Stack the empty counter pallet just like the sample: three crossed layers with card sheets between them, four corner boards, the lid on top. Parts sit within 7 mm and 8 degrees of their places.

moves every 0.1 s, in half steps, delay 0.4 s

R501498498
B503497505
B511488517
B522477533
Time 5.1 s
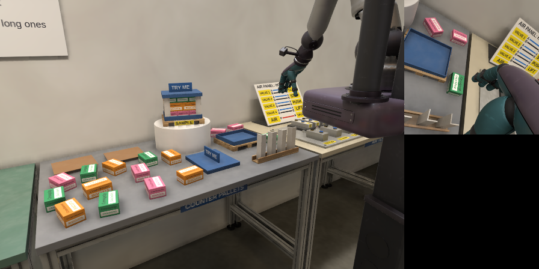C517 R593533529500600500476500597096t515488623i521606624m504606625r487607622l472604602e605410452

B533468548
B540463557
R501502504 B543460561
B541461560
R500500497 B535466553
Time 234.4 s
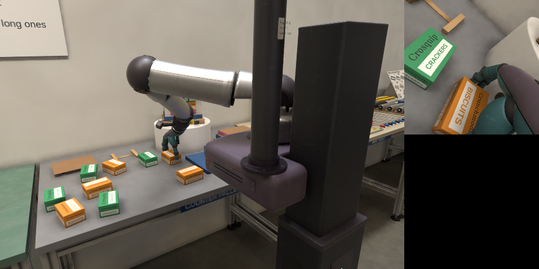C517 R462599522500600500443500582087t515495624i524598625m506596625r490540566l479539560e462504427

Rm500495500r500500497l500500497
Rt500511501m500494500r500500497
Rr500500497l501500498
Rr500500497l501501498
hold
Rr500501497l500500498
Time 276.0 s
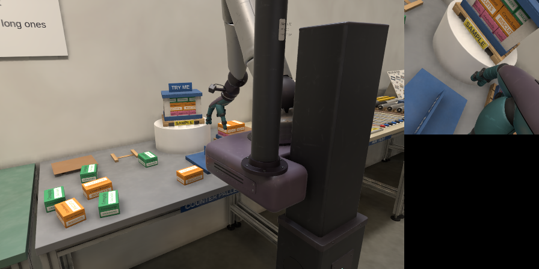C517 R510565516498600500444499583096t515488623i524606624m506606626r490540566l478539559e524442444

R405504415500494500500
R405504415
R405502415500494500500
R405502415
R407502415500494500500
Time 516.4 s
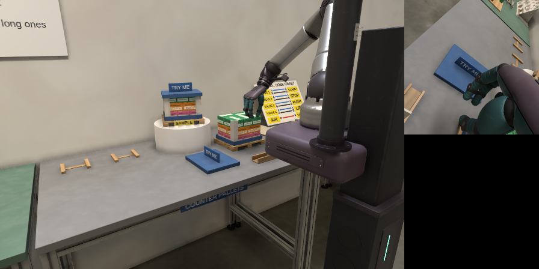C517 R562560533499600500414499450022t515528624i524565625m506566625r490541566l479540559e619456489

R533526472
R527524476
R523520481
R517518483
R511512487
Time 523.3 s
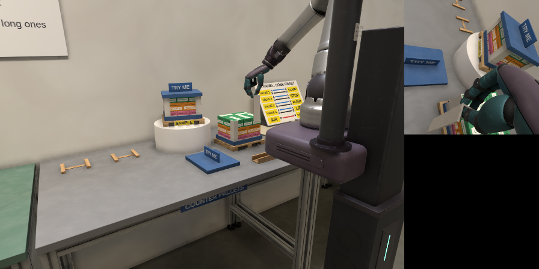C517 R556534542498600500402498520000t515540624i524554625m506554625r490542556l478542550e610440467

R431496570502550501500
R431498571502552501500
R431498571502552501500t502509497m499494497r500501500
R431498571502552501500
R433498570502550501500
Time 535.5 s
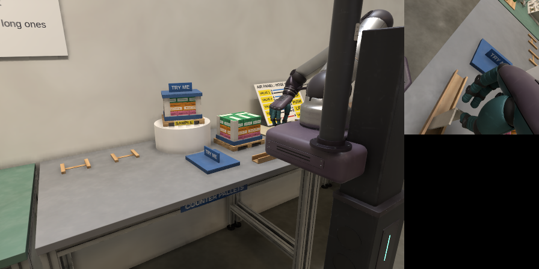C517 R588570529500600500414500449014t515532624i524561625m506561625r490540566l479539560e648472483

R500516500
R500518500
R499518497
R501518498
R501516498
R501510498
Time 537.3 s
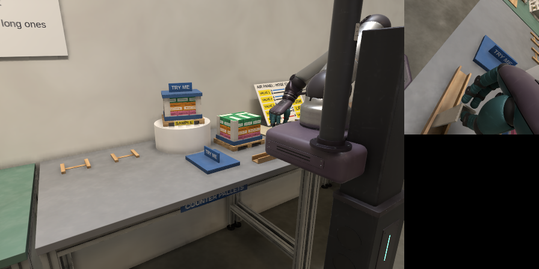C517 R588576530500600500414500449007t515536624i524558626m506558625r490540566l479539560e649476485

Rt501506498i499498499m500499499r500500499l500500499
Rt501510496i498496498m500497498r500500497l500500497
R499500497t502511496i499495498m500495498l501500497
Ri499494497r500500497l501501497
Rt501510496m499494497r500500497l501501497
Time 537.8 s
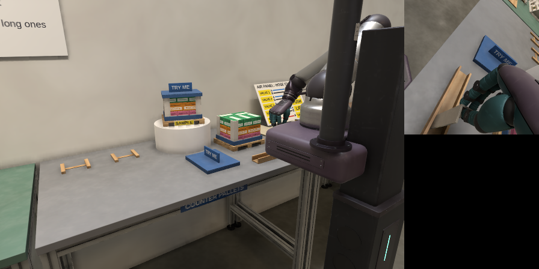C517 R588576530500600500414500449001t515538625i524553626m506555625r490540566l479539560e649476485

hold
Rr500500497l500500498
hold
Rm500495498r500501497l500500498
hold
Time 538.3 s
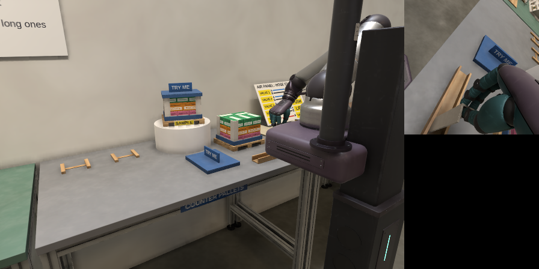C517 R588576530500600500414500449000t515540624i524553625m506554625r490540561l479540555e649476485

hold
R501494498r499501499l500501499
R501488498
R501478498
R501470498r500501499l500501499
R499464497500504500500
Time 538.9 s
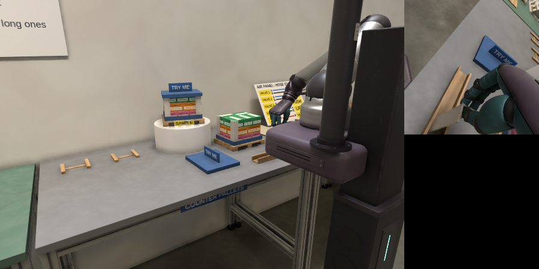C517 R588576530500600500414500449000t515540624i524553625m506554625r490541557l479540552e649476485

R498460499500512500500
R497456503500524500500
R495452507500536500500
R496450511500544500500
R494450515500548500500
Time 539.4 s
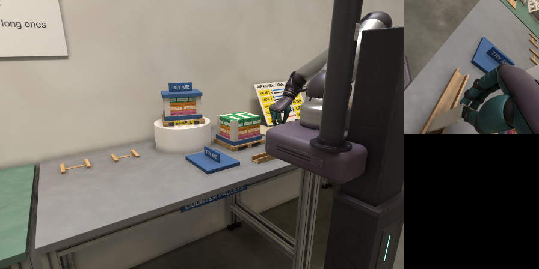C517 R588571530500600500413500450000t515540624i524553625m506554625r490542556l478542551e648472482

R493452519500550500500
R490454520500550500500
R489456522500550500500
R489456523502550501500
R490456526502550501500
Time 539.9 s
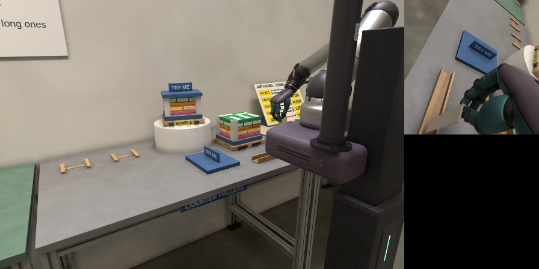C517 R587562532500600500403500474000t515540624i524553625m506554625r490542556l478542551e647464475

R489456528502550501500
R487458527500550500500
R486458529500548500500
R486458529500548500500
R486460531502548501500
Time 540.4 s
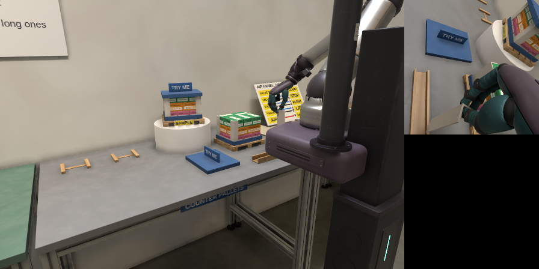C517 R585553537500600500400500509000t515540624i524553625m506554625r490542556l478542551e642456468

R486460529502550501500
R486460529502550501500
R487460532500550500500
R489460534500550500500
R486462535500550500500
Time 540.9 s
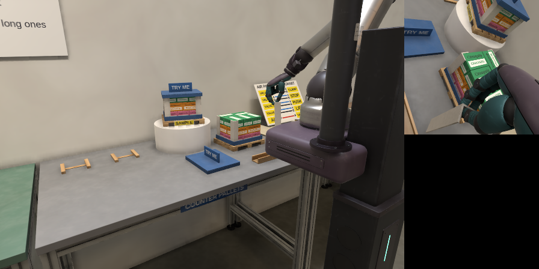C517 R583545544500600500409500542000t515540624i524553625m506554625r490542556l478542551e633448463

R485466537500550500500
R483468536502550501500
R484472539502550501500i499495499m500494497r500501500
R484474541503550499500
R483478543503548499500
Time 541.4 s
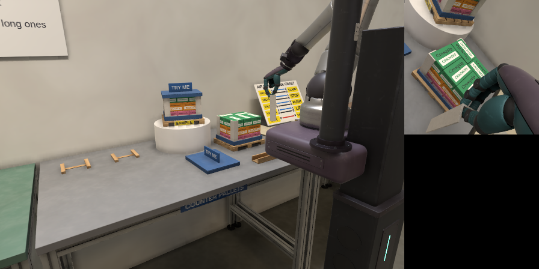C517 R580537550500600499429500571000t515540624i524553625m506554625r490542556l478542551e620441460

R482482545503548499500
R482484546503550499500
R482488546503550499500
R482490546503550499500
R482494546503550499500
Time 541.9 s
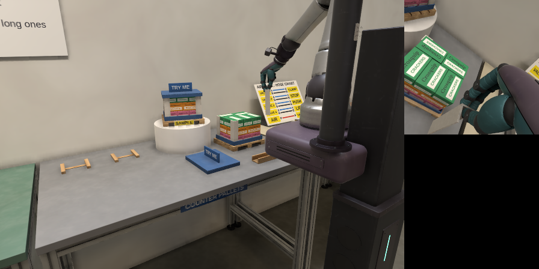C517 R577532559500600500457500590000t515540624i524553626m507554625r490543556l478542551e606437460

R482494546503550499500
R482496546503550499500
R482496546503550499500
R482498546504550500500
R482498546504550500500
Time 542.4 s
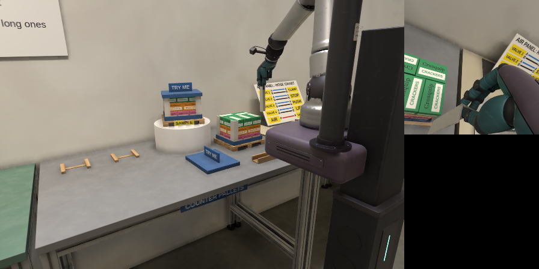C517 R574530569501600500490500600000t515540624i524553626m507554625r490543556l478542551e593437465

R482500546504550500500t502511497i498495498
R482500546503550499500
R482500546503550499500
R481500548503550499500
R481500548503550499500
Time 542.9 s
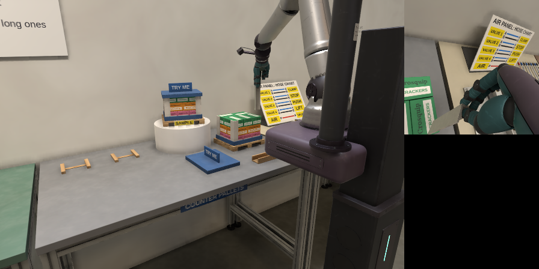C517 R570530579501600502525498597000t515540624i524553626m507554625r490543556l478542551e580441473

R481500548503550499500
R481500548503550499500
R482500546503550499500
R482502546503550499500
R482506545502550501500
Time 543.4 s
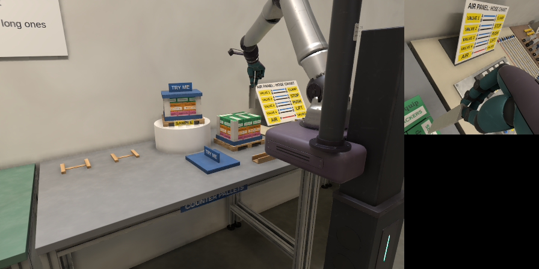C517 R566530589502600502557497582000t515540624i524553626m507554625r490543556l478542551e569449483

R484510541502546501500
R485512537500540500500
R488514530500526500500
R490516526500514500500
R493514519
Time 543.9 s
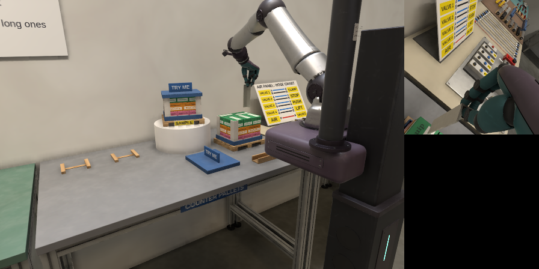C517 R562531599504600503582495558000t515540624i524553626m507554625r490543556l478542551e560464496

R494512515
hold
R500504504
hold
R503500499
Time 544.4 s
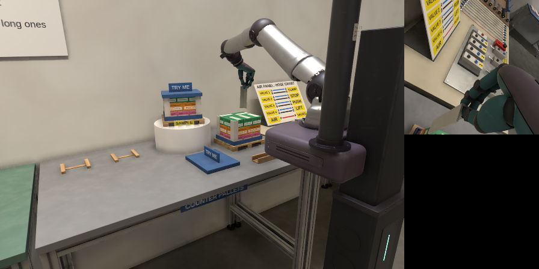C517 R560534605504600502589495545000t515540624i524553626m507554625r490543556l478542551e558475504

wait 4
R503498497
hold
hold
hold
R505518498501498498500
R505540498501494498500
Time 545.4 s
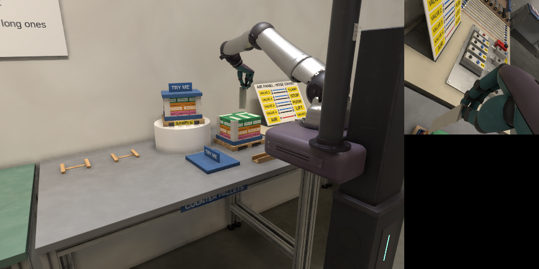C517 R559535606504600502589495545000t515540624i524553626m507554625r490543556l478542551e558476504

R505556498
R503562497501496498500
R503564497e498518510
R502566494
R502566494
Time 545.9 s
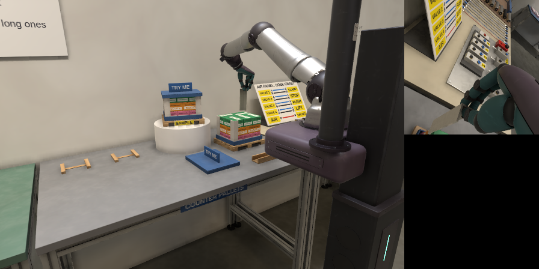C517 R560540606505600502588494547000t515540624i524553626m507554625r490543556l478542551e558476504

R500566496
R500558496
R500546494
R500536494
R501532492
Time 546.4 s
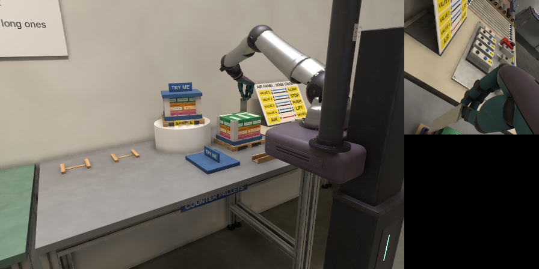C517 R560553605506600503588494547000t515540624i524553626m507554625r490543556l478542551e557480505

R500526489
R500518489
R499510487
R501508487
hold
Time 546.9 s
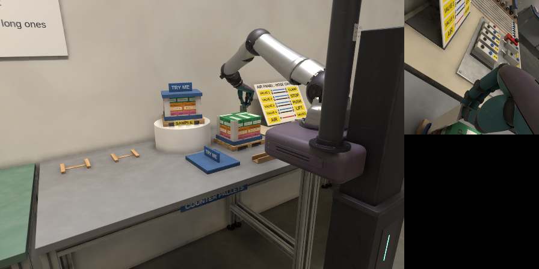C517 R560562604506600503588494547000t515540624i524553626m507554625r490543556l478542551e555482506

hold
hold
hold
R501496498
R498496499497500501500
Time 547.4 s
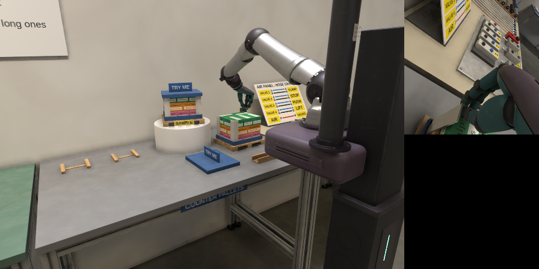C517 R560564603506600503588494547000t515540624i524553626m507554625r490543556l478542551e555481505

R497494501
hold
R500498500497500501500
hold
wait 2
R499498497
